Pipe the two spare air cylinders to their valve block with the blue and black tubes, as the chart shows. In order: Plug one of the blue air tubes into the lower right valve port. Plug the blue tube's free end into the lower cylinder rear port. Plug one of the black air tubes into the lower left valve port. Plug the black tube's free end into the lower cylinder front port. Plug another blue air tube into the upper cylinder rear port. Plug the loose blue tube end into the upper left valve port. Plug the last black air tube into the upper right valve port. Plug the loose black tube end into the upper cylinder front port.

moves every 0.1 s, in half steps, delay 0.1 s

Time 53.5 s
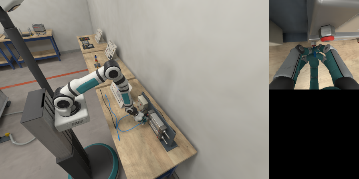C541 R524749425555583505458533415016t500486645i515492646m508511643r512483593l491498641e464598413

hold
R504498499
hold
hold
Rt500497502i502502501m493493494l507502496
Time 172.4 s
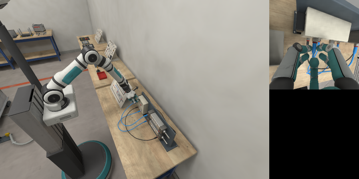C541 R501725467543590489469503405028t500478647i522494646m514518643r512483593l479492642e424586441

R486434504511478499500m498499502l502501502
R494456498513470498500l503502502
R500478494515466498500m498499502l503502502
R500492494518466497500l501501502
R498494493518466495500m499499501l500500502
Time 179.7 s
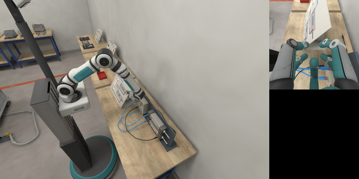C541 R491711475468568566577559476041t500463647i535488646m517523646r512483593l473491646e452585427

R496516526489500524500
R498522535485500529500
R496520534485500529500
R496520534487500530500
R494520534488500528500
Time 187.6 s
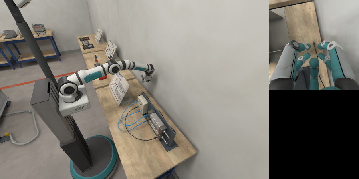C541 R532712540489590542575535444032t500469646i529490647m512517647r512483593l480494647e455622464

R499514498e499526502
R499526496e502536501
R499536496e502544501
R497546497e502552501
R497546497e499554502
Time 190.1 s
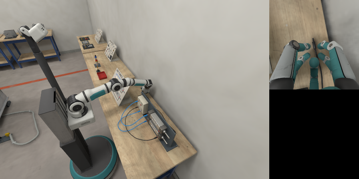C541 R532758540489590542575535444032t500469646i529490647m512517647r512483593l480494647e456668464

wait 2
Rt500508500i493503499
hold
Ri494502500
Ri497501500
hold
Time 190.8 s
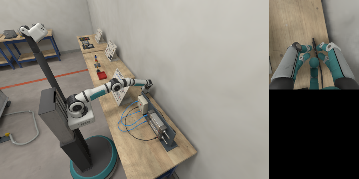C541 R532758540489590542575535444027t500477646i523493646m512517647r512483593l480494647e456668464

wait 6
R497498495
hold
hold
hold
R494512519500504500500
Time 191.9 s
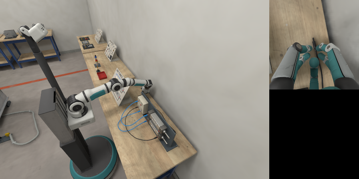C541 R532758540489590542575535444027t500477646i521493647m512517647r512483593l480494647e455668464

R491526537500508500500
R491526531500506500500
R497516512
R498510499
R498512499
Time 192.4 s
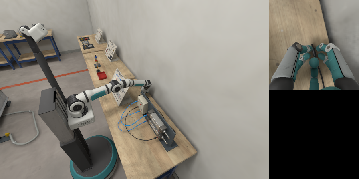C541 R531763546491590542573535441027t500477646i521493647m512517647r512483593l480494647e455676467

R498514499
R497514497
hold
R497506497m500502501l499501501
Rm499503502l497503502
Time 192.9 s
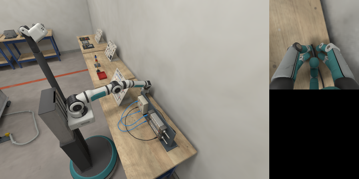C541 R531765546491590543573535441026t500477646i521493647m512515646r512483593l482493646e455678467

Rm499504502
Rm499505503l495504502
R497510497m499506503l495505502
R497512497
hold
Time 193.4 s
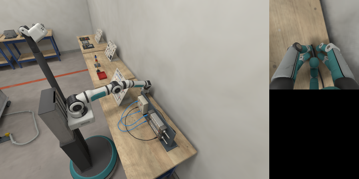C541 R531765546491590543573535441026t500477646i521493647m511516647r512483593l481493647e455678467

Rm502501499l500500499
Rm503502499
Rm504503499l499501499
Rt500504500i496501500m495494500l507505500
Rm491491496l510506497
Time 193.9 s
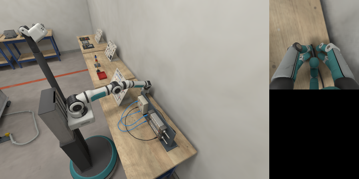C541 R531766546491590543573535441026t500477646i521493647m513514645r512483593l483492645e455679467

hold
R497506497t500504500m497498499l501502500
Rt500506499m497500500l498502501
Rt500507498l497501502
Rt500508497m496499500l498501502
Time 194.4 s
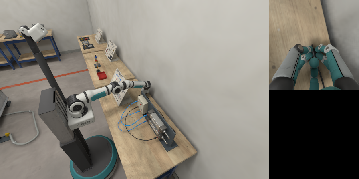C541 R531766546491590543573536441019t500482647i518494647m508510645r512483593l489495645e455679467

hold
hold
hold
R497504495
R497502495
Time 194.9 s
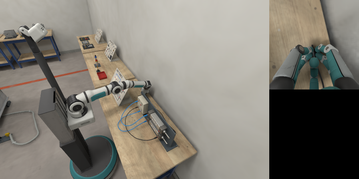C541 R531766546491590543573536441017t500484647i518494647m508510645r512483593l488495645e455679467

hold
Rt500495500l502502500
Rt500492500m496497498l504503499
Rt500491499m495496498l505504498
R497502497t500497500m495495498
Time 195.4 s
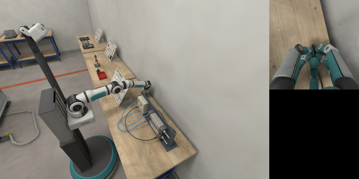C541 R531766546491590543573535441020t500480646i518494647m507509646r512483593l489495646e455678467

Rt500502501m492490494l511505494
Rt500504501m490487489l516507489
hold
Rt500502500m489490490l513508490
Rl512509491
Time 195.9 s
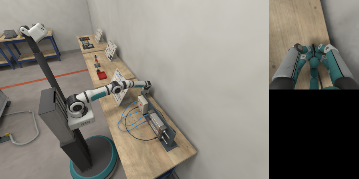C541 R531766546491590543573535441018t500480647i518494647m508506645r512483593l491493645e455678467

Rt500503499
Rt500504499m489491492
hold
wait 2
R492468491
R488436486
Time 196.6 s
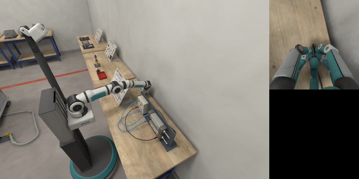C541 R531766546491590543573535441017t500483647i518494647m508507645r512483593l492494645e455678467

R485406481502502499500t500498500l511506492
R483398478504506499500
R492388479507510498500
R500388479509512497500m490492492
R504388478512514495500
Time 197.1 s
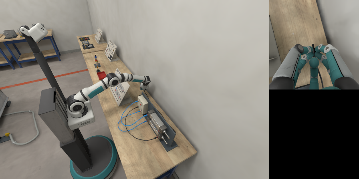C541 R528741542495588547570537439016t500482646i518494647m507506645r512483593l492496644e450646462

R503388476514514496500l512505492
R501388475514514496500
R504388474514516496500
R504390474514516496500
R502390473514516496500
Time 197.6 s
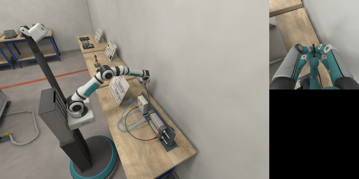C541 R530714537505582556564541435016t500482646i518494647m507506645r512483593l493495644e442629454

R500390473514516496500
R500390471514516496500
R499390468514516496500
R498390470516514494500
R500390471516514494500
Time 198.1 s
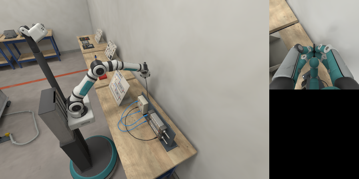C541 R531682530519573566555548431016t500481646i518494647m507506645r512483593l493495644e429611443

R500392471516514496500
R500392471516514496500
R502390471516514494500
R502390471516512494500
R500390473516512494500
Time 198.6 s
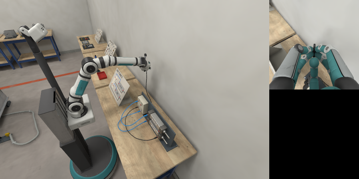C541 R531656524530563572549555432016t500481646i518494647m507506645r512483593l493494644e420604437

R502390473518512497500
R502390471518512497500
R504392472518510495500
R502390473516510494500
R502390473516510494500
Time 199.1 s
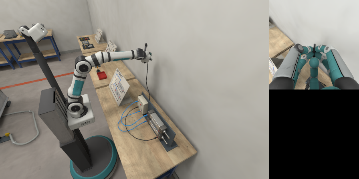C541 R533626517540549577544564437016t500481646i518494647m507506645r512483593l493494644e412600432

R501390475518508495500
R504392474518508495500
R504392472516508494500
R502390471516508494500
R500390471518508495500
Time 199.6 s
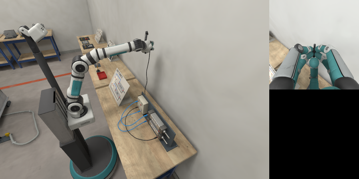C541 R534597511548536580542571443016t500481646i518494647m506506645r512483593l493494644e410598429

R500392466518508495500
R499394460516506494500
R497398453516508494500
R496402444516510494500
R493410433514510494500
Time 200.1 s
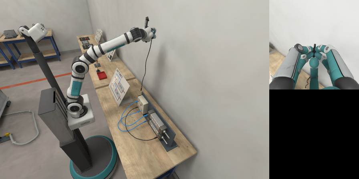C541 R535569502555521581542577452016t500481646i518494647m506506644r512483593l493494645e411598428

R490420420512512493500
R492438408512514495500
R490454399509516497500
R493474391506518495500
R491488389503518497500
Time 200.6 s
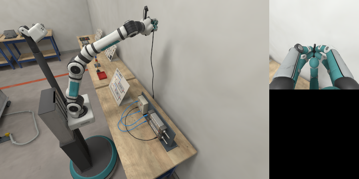C541 R533549477566509575539580455016t500481646i518494647m506506644r512483593l493494645e404596422

R489498388502518499500
R489504388502520499500
R489510390500520500500
R487514390500520500500
R489518390500520500500
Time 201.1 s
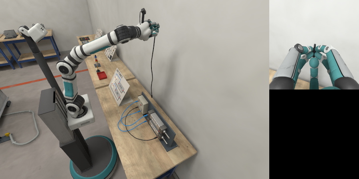C541 R532550450577507564533581451016t500481646i518494647m506506644r512483593l493494645e394594418

R489518390500520500500
R489518390500522500500
R489516390500522500500
R490516393500522500500
R491516391499520502500
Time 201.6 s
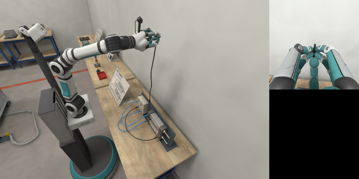C541 R529555421587506549524581446016t500481646i518494647m506506644r512483593l493494645e386593418

R491518391498520501500
R491516397500520500500
R494508438500514500500
R496502478
hold
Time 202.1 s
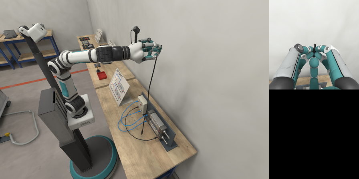C541 R527559395594507534515581443016t500481646i518494647m506506644r512483593l493494645e385593417

hold
hold
hold
R499500502
hold
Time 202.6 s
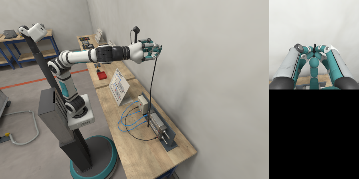C541 R527559395594507533514581443016t500481646i518494647m506506644r512483593l493494645e385593417

hold
R500498500
hold
hold
R495506455501508498500
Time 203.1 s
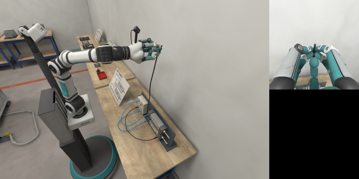C541 R528559395594507533514581443016t500481646i518494647m506506644r512483593l493494645e385593417

R491514410501518498500
R488518388500520500500
R489518390500520500500
R488520392500520500500
R488524394500520500500
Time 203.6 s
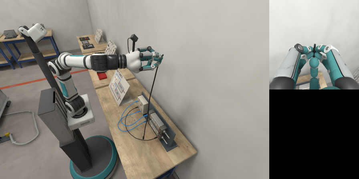C541 R526563374598506521507581441016t500481647i518494647m506506644r512483593l493494645e386593416

R487534396500520500500
R488542400500520500500
R486558412500518500500
R486574427500514500500
R485590452500510500500
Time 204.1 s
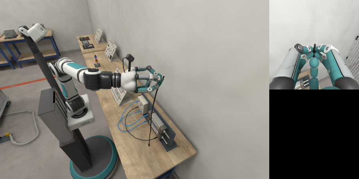C541 R523573347600506504497581441016t500481647i518494647m506506644r512483593l493494645e388593412

R485600475
R485600500499500502500
R487596517499498504500
R487586530499496504500
R487578536501492504500
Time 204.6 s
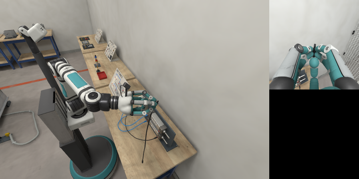C541 R519599341600507500494580441016t500481647i518494647m506506644r512483593l493494645e386593414

R488570540501490504500
R489566543499488502500
R488562547499488502500
R489560551499486504500
R488556555499484504500
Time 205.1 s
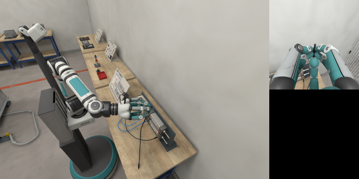C541 R516618352599509508497580440016t500481647i518494647m506506644r512483593l493494645e383593417

R487554557499484502500
R489550557499484502500
R489550559499482504500
R488548561499482504500
R490546562499482504500
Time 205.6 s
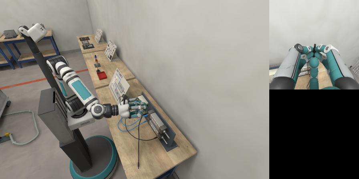C541 R513634369596512524505579440016t500481647i518494647m506506644r512483593l493494645e381592419

R490546562501482504500
R489546564501480504500
R489544564498480506500
R489544564498480508500
R489544566498480508500
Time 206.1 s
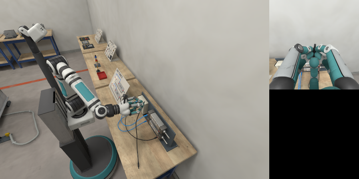C541 R510645385591516538511579440016t500481647i518494647m506506644r512483593l493494645e381592419

R487546565497480510500
R488546567495480511500
R488548569494478513500
R487552571494478515500
R485556573493478517500
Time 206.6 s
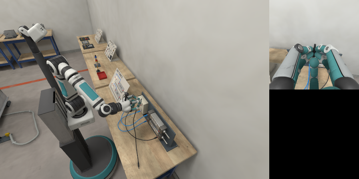C541 R507658403581525553515578440016t500481647i518494647m506506644r512483593l493494645e382592418

R482560574492478521500
R482562576489478522500
R479566577488478526500
R478570575489480530500
R477570570488486532500
